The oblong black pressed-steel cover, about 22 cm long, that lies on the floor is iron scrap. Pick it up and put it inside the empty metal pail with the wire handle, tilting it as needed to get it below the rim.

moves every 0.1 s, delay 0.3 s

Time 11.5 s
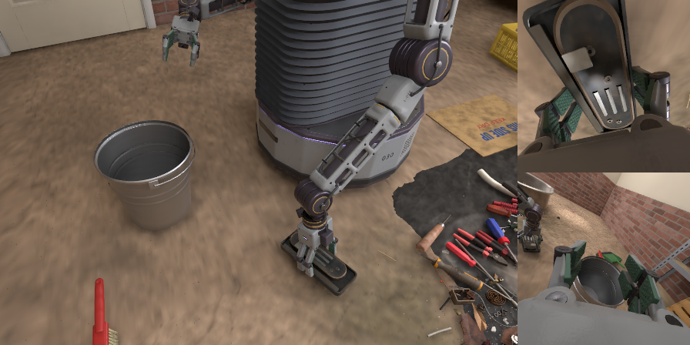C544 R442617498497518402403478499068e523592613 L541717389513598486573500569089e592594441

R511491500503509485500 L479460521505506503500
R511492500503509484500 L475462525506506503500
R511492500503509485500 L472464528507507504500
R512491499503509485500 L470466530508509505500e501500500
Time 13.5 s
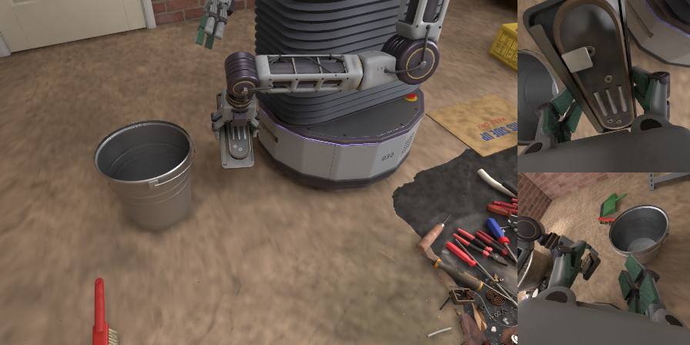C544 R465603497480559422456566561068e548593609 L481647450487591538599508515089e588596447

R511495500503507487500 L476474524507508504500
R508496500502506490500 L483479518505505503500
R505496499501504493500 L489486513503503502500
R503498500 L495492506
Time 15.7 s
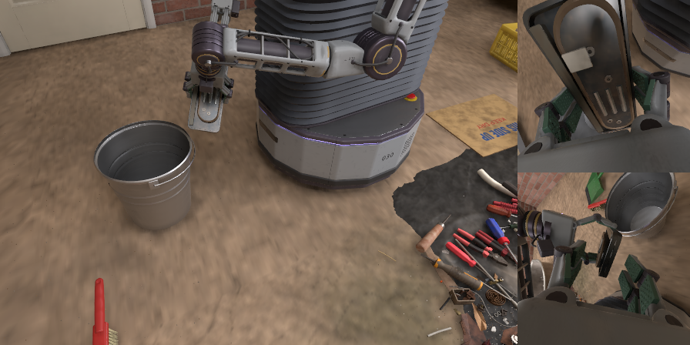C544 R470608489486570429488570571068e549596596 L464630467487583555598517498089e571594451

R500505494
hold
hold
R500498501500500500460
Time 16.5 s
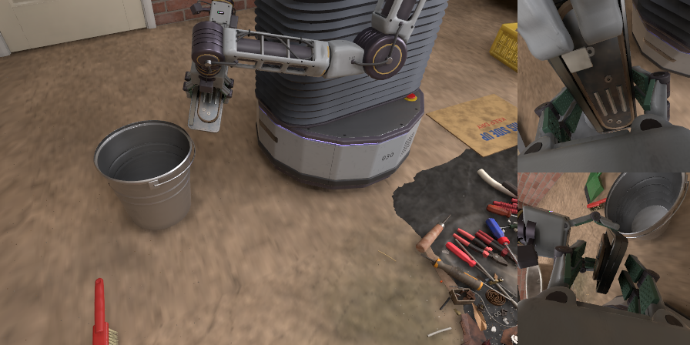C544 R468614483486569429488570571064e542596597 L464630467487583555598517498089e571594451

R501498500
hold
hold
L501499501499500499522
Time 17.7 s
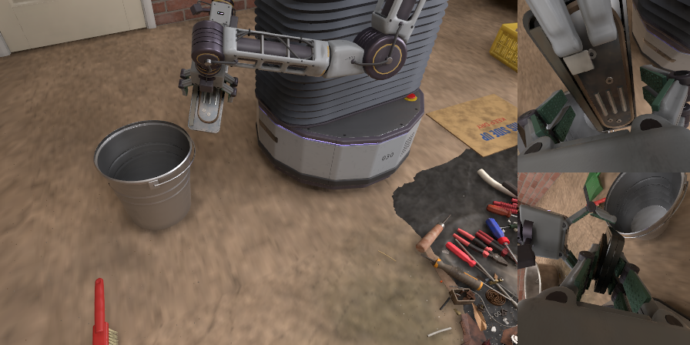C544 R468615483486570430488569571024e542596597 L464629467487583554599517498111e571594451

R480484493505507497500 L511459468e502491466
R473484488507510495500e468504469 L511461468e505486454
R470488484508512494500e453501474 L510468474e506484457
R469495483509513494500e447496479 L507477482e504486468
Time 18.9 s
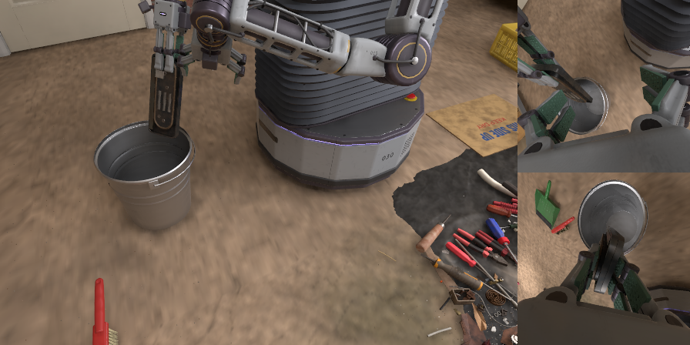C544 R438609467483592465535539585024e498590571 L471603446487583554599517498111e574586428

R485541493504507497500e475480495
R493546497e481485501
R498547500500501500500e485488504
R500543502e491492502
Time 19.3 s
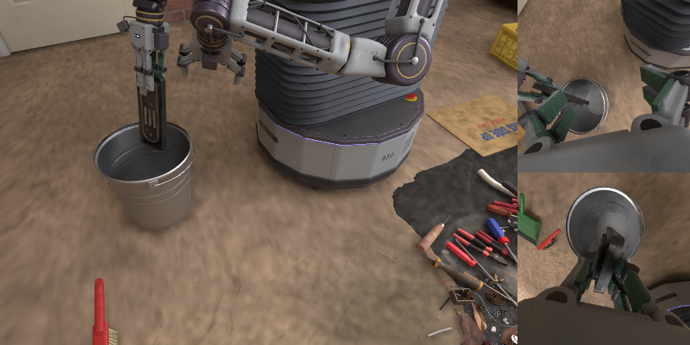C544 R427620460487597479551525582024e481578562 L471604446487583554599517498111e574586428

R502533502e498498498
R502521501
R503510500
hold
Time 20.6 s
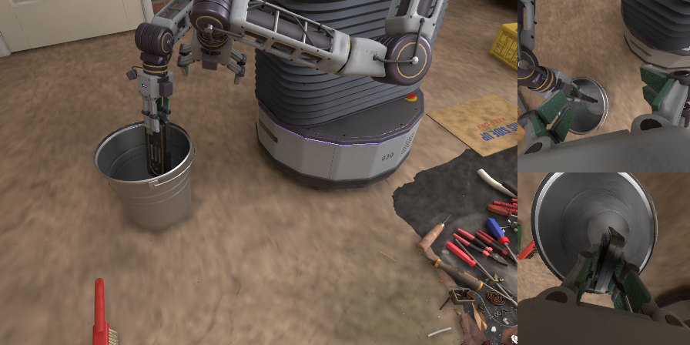C544 R425653460487597480555524580024e477574559 L471604447487583554599517498111e574586428

R500529500
R501521501500501501500
R501515501
R500508500
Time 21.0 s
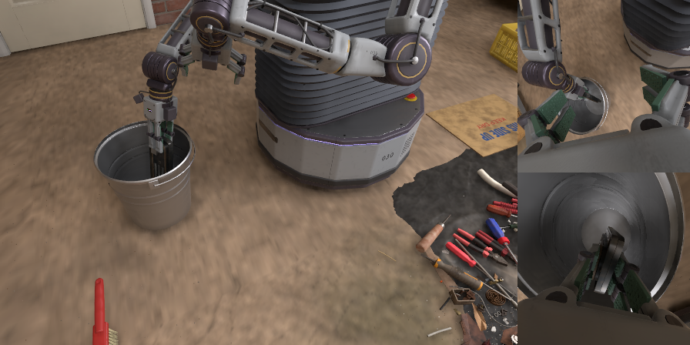C544 R425672459485597480558525577024e480572549 L471604446487583554599517498111e574586428

R501501500
hold
hold
R502499502500500500532
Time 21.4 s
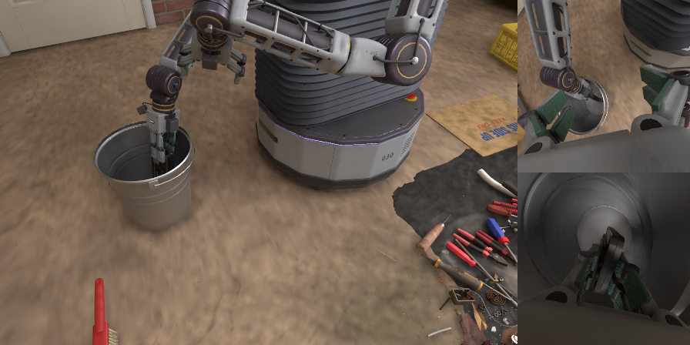C544 R425680459485597480559525577024e484569539 L471603447487583554599517498111e574586428

R502500502
R501500502
hold
hold
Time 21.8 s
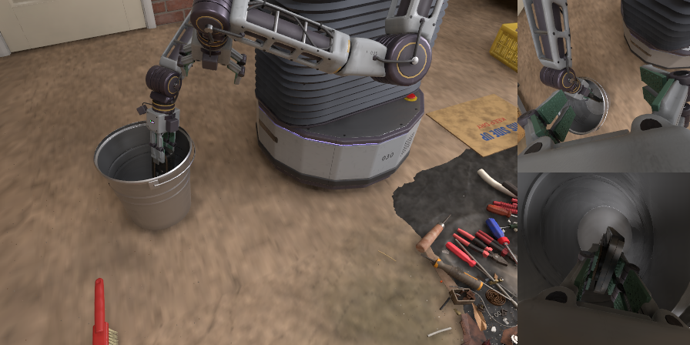C544 R425680459485597480559525577027e484569539 L471604446487583554599517498111e574586428

R501492501
R501484500
R501478502
R503475504
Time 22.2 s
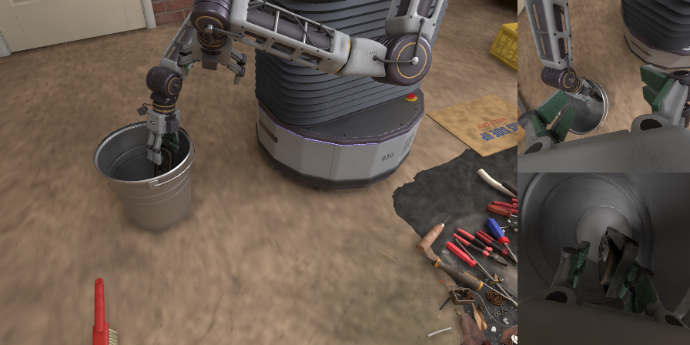C544 R425680459485597480559525577056e484569538 L471604446487583554599517498111e574586428

R504472506
R505468508
R507463510500500500540
R508457511500500499540
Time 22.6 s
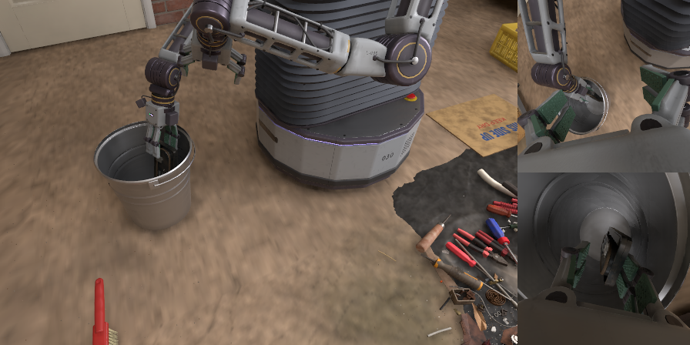C544 R425672460484597480559526577056e481573550 L471604446487583554599517498111e574586428

R508453511500500499540
R507452510500500499540
R506457508500500499531
R504468506
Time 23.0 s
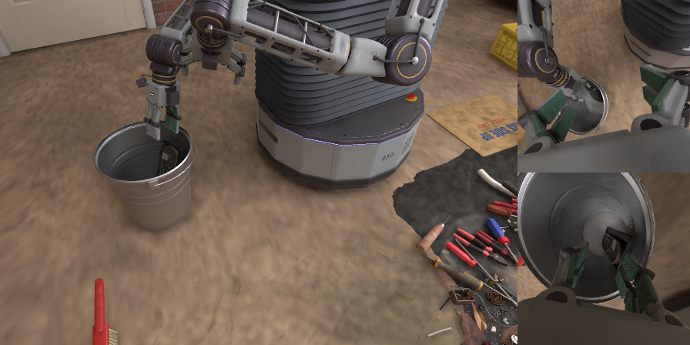C544 R428657463484597480558526577064e476575565 L471604446487583554599517498111e574586428

R503480504
R501491502
R500496500
hold
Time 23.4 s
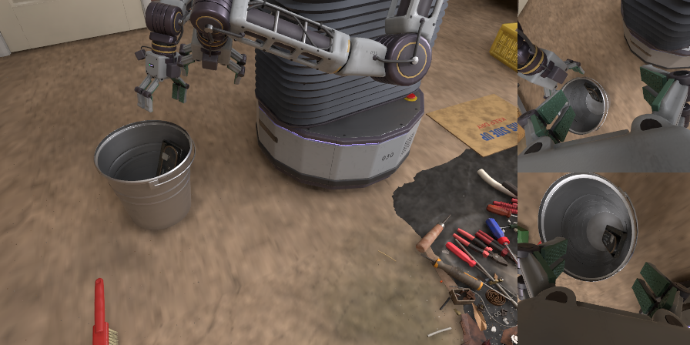C544 R431639467484597479558526577112e473574574 L471603447487583554599517498111e574586428

hold
hold
hold
hold
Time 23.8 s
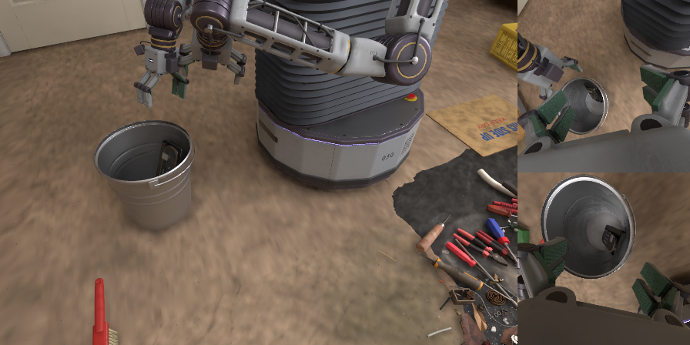C544 R431637467485597480559526577112e472573574 L471604447487583554599517498111e574586428

hold
hold
hold
hold
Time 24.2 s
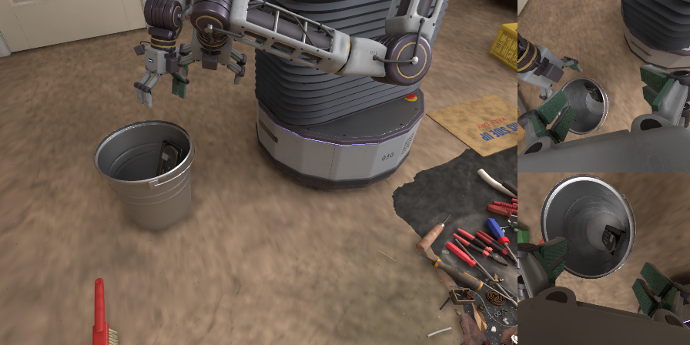C544 R431637467485597480559525577112e472573574 L471603447487583554599517498111e574586428

hold
hold
hold
hold
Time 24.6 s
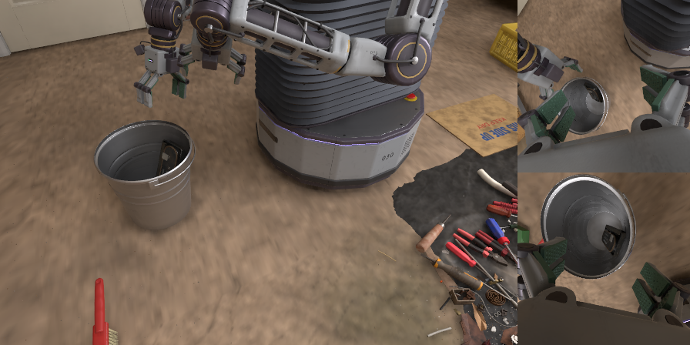C544 R431637467485597480559525577112e472573574 L471603447487583554599517498111e574586428

done
